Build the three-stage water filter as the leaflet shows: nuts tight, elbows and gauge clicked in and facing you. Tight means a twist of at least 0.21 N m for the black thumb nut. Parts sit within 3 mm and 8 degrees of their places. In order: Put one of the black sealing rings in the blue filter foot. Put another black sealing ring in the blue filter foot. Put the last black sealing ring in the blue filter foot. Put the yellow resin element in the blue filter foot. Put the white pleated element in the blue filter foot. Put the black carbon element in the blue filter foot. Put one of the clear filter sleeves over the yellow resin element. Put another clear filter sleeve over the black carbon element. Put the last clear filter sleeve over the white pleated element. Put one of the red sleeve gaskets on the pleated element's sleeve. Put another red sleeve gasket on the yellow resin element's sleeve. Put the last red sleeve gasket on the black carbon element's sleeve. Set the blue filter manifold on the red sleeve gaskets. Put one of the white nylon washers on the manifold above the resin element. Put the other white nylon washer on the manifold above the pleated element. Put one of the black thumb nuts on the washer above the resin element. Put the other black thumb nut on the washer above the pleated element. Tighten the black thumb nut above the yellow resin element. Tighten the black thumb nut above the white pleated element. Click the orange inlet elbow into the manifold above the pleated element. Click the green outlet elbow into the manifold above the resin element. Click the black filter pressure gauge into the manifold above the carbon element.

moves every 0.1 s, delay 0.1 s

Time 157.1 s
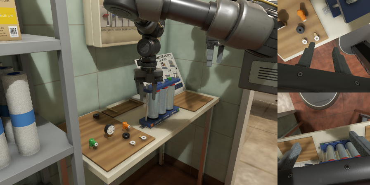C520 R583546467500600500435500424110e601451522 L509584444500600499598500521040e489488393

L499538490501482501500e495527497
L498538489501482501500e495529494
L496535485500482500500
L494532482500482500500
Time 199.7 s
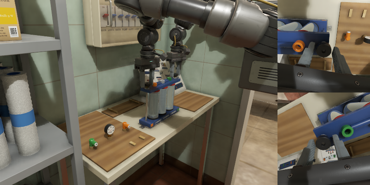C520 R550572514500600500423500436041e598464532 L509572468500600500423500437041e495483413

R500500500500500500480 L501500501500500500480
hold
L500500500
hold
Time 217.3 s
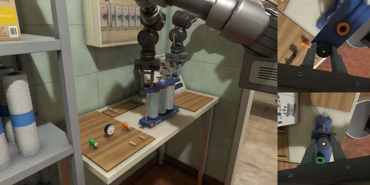C520 R550573514500600500586500449030e598481544 L509573468500600500589500455031e500472416

R500501499500557500500e500500500 L500500500500557499500e499502500
R500501499499558501500 L500500500500557499500
R500501499500558501500e501500501 L500500500500557499500
R500501499500558500500e500498499 L500500500499557500500
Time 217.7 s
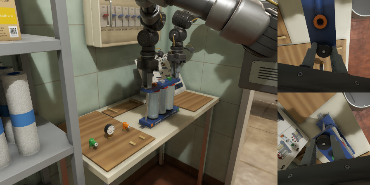C520 R550573514500600500522500402030e598482545 L509573468500600500530500405031e500471416

R500501499500556500500 L500500500499556500500
R500501499500539500500 L500500500499539500500
R500501499500519500500 L500500500499518500500
hold
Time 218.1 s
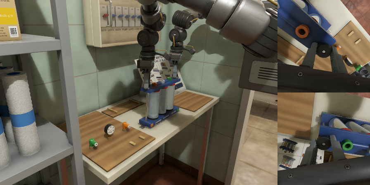C520 R550573514500600500467500406030e598483545 L509573468500600500475500403031e502469416

hold
R500500500500500500500
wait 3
R500500500500500500514 L500500500500500500514
R500500500500500500511 L500500500500500500510
hold
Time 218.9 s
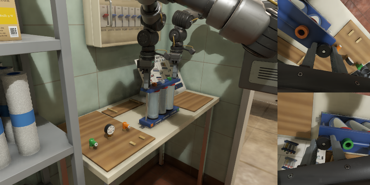C520 R550573514500600500466500406033e598483545 L509573468500600500475500403033e502469416

hold
R500500500500499500500
R500500500500485500500 L501500500499486500500
R500500499500463500500 L501500500500464500500
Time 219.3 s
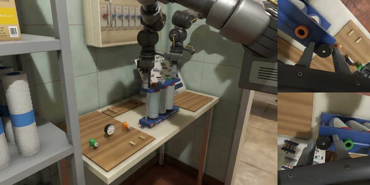C520 R550573514500600500473500404041e598483545 L509573468500600499481499402041e502470417

R500500499500448500500e500490496 L500500500500449500500
R500500500500443500500 L500500499500444500500
R500500500500441500500 L500500499500443500500
R500500500500441500500e501487494 L500500500500442501500
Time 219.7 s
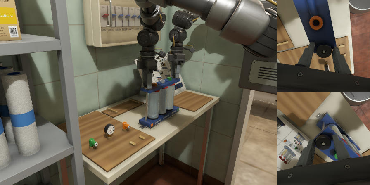C520 R550573514500600500547500412041e598480543 L509573468500600500553500415041e499473415

R500499500500442500500 L500500500500442500500e498505499
R501499500500442500500 L500500500500443500500
R501499499500442500500 L500499500500443500500
R500500500500441501500 L501500500500443501500
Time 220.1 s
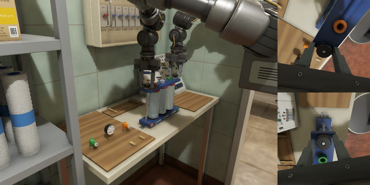C520 R550573513500600500597500474041e598475540 L509573468500600500598500480041e498476414

R499500501500442501500e500488492 L500500500500443501500
R500500501500442500500 L500500500500443500500
R501499500500442500500 L500500500500443500500
R500500499500442500500e499488490 L501500500500443500500
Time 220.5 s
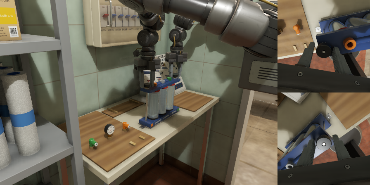C520 R550573514500600500585500553041e598470537 L509573468500600500582500557041e496480413

R500500500500442500500e499492493 L501500500500443500500
R500500500500442500500e499497497 L500500500499443500500
R500500500500442500500 L500500500499443500500e502496502
R500500501500443501500e500500500 L500500500500443501500
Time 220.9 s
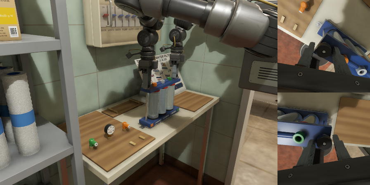C520 R550573513500600500519500598041e597467535 L509573468501600499516501599041e496482413

R501499500500442501500e501500501 L500499500500442501500
R501500500500442500500e501503504 L501499500500443500500e499503499
R500500500501441500500 L500500500500443500500e502496502
R500500500500442500500e500501501 L500500500500443500500
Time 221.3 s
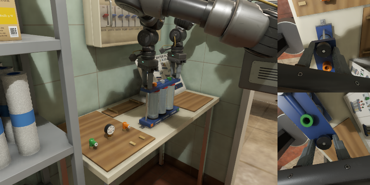C520 R550573514500600500441500581041e598468535 L509573468500600499440500580041e496482413

R500499500500441500500 L500500500500442500500
R501500500500443500500e500503502 L500500500500443500500e500501500
R500500500500442500500 L500500500500443500500e502495501
R500500499500442500500e500503503 L500500500500443500500
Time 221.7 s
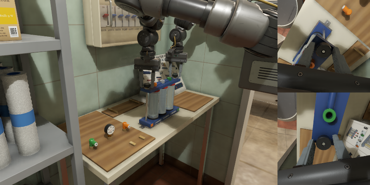C520 R550573514500600500401500512041e598467535 L509573468500600500401500511041e496481413

R500500500500442500500 L501500500500443500500
R500500500500442500500 L500500499500443500500
R500500500500456500500 L500500499499457500500e499504500
R500499499500478500500 L500500499500479500500
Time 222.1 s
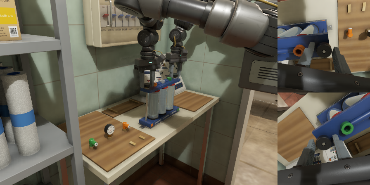C520 R550573514500600500420500440041e597466534 L509573468500600499420500441041e495484413

hold
R501500501500500500480 L501500500500500500480
L500500501
R500500500
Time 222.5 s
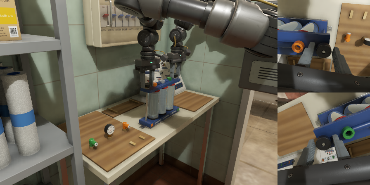C520 R550573514500600500423500436037e597466533 L509573468500600500423500437035e495484413

hold
hold
R500499500500514500500 L500500500500513500500
R500499500500535500500 L500500500500534500500
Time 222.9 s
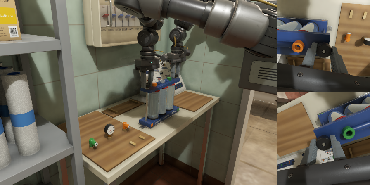C520 R550573514500600500419500441030e598466534 L509573468500600499419500442031e495483413

R500499500500551500500 L500500500500550500500
R500499500500556500500 L500500500500555500500e503491501
R500500500500555500500 L500500500500555500500
R500500500500556500500 L500500500500556499500
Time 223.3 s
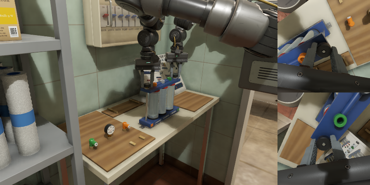C520 R550573514500600500401500511030e598471538 L509573468500600499401500511031e496481414

R500500500500556500500 L500500500500555499500e503492501
R500500500500556500500 L500500500500556499500
R500500500500557500500 L500500500500556500500
R501500500500556500500 L500500500500556500500e504492502
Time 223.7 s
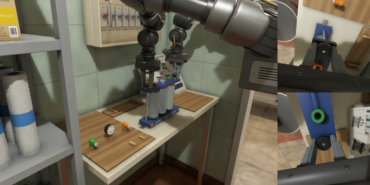C520 R550573514500600500438500579030e598476541 L509573468500600500437500578031e497478414

R501500500499556500500 L500500500500556499500
R501500500499556500500e501508505 L500500500500556499500
R501500499500556500500 L500500500500555500500
R500500499500556500500 L500500500500555500500e506490505
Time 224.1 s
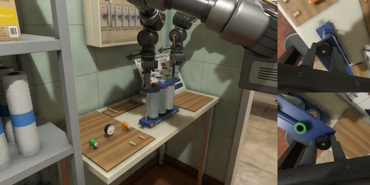C520 R550573514500600500512500599030e598479543 L509573468500600500511500599031e499475415

R500500499500556500500 L500500500500555500500
R500500499500557500500e499505502 L500500500500557500500e501498502
R500500499500557500500e500500500 L500500500500556500500
R500500499500557500500 L500500500500556500500
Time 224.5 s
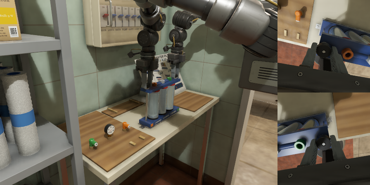C520 R550573514500600500579500561030e598482544 L509573468500600499577500563031e500473416

R500500500500553500500e500499500 L500500500500556500500e500500500
R500500500499548500500e500497499 L500500500500556500500
R500500500500543500500 L500500500500553499500e500501501
R500500500500538500500 L500500500500548499500
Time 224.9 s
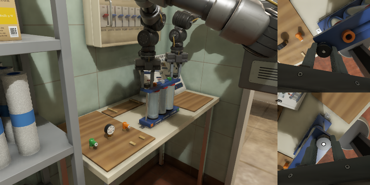C520 R550573514500600500600500498029e598482544 L509573468500600499600500492031e500472416

R500500500500533500500e500501501 L500500500500543499500e499503499
R500500500500528500500e501494498 L500500500500539500500e497505499
R500500500500519500500 L500500500500533500500
R500500500500510500500 L500500500500528499500
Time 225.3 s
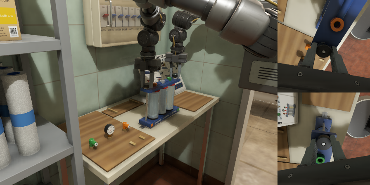C520 R550573514500600500592500461029e598481544 L509573468500600499582500442031e500473416

L500500500500519499500
L501500501500509500500
L500500500
hold
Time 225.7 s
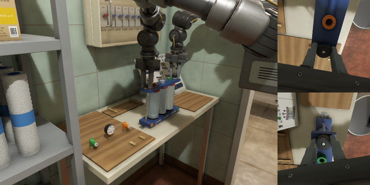C520 R550573514500600500591500459029e598481544 L509573468500600499571499429030e500473416

hold
L500500500500500500515
L500500500500500500511
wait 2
L500500500500495500500
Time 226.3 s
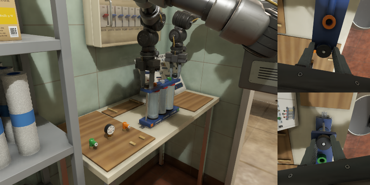C520 R550573514500600500591500459029e598481544 L509573468500600499571499429041e500473416

L500500500500476500500
L500500500500456500500
L500500500500446500500e496507497
L500500500500442501500
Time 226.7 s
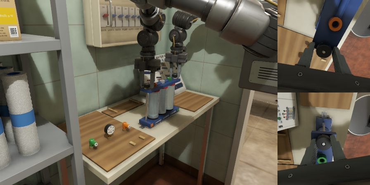C520 R550573514500600500591500459029e598481544 L509574468501600499593499463041e499475415

L501500500500442501500
L501500500500443501500
L500500500500443500500e497507498
L500500500500443500500
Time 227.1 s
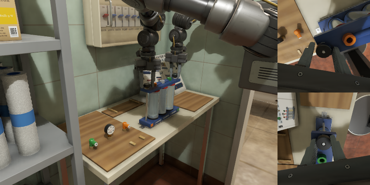C520 R550573514500600500591500459029e598481544 L509573468500600500591500542041e497479414

L500500500500443500500
L500499500500443500500
L500500500500443500500e498506500
L500500500499443500500
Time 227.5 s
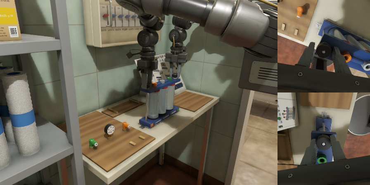C520 R550573514500600500591500459029e598481544 L509573468500600500532500595041e496482413

L500500500500443501500e502496502
L500500500500443501500
L500499500500444500500
L501500500500448500500e498506500
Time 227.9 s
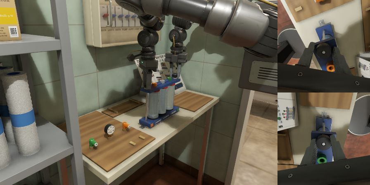C520 R550573514500600500591500459029e598481544 L509573468500600500455500589041e495482413

L500500500500467500500
L500500500500487500500
L500500500
L500500500500500500480
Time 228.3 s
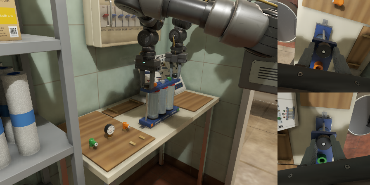C520 R550573514500600500591500459029e598481544 L509573468500600500424500565041e495483413

hold
hold
hold
L500500500
hold
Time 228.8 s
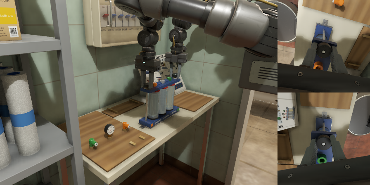C520 R550573514500600500591500459029e598481544 L509573468500600500424500565030e495483413

L500500500500504500500
L500500500500519500500
L500500500500534500500
L500500500500542500500
L500500500500545500500e503492501
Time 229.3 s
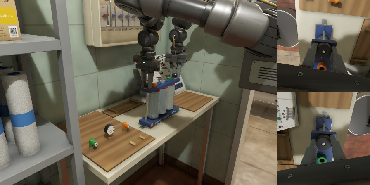C520 R550573514500600500591500459029e598481544 L509573468500600500447500585030e495482413

L500500500500545500500
L500500500500545500500
L500500500500545500500
L500500500500544500500e504492503
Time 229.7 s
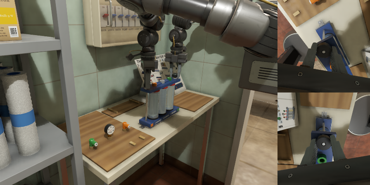C520 R550573514500600500591500459029e598481544 L509574468500600500505500600031e496480414

L500500500500541500500
L501500500500537500500
L500500500500531500500
L500500500500524500500
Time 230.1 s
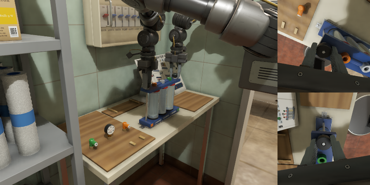C520 R550573514500600500591500459029e598481544 L509574468500600500555500583030e498477414

L500500500500515500500
L501500500500507500500
hold
hold
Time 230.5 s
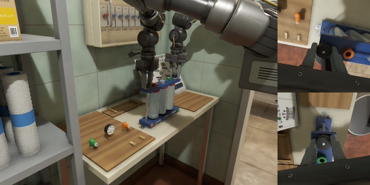C520 R550573514500600500591500459029e598481544 L509574468500600500568500574030e498477414

R500500500500522500500
R500500500500544500500e500504502
R500500500499557500500e501499501 L500500500
R500500500500558500500
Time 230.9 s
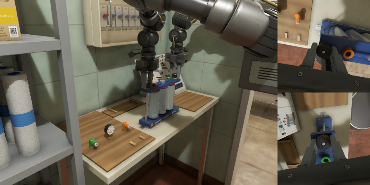C520 R550573514500600500570500428030e598482544 L509574468500600500568500573030e498477414

R501500500500558500500e500500500
R501500500500558500500e501498500
R501500499500558500500
R500500499500554500500
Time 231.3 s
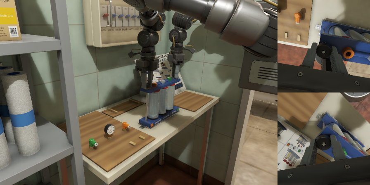C520 R550574514500600500497500400031e598482544 L509574468500600500568500573030e498477414

R500500499499535500500
R500500499499515500500
hold
R500500499500501500500
